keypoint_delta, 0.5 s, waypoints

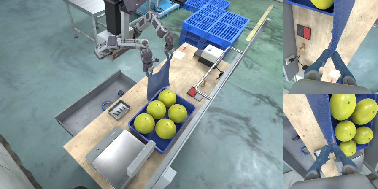R 121 862 859, 19 97 -15, 75 -24 -61, 4. L 300 862 1082, 19 97 -15, -75 25 61, 3. Base. Camera 2069, 6 79 62, 100 -7 0

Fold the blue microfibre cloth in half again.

R424540561493502507500500501 L425541562497499500491502506 B500500500
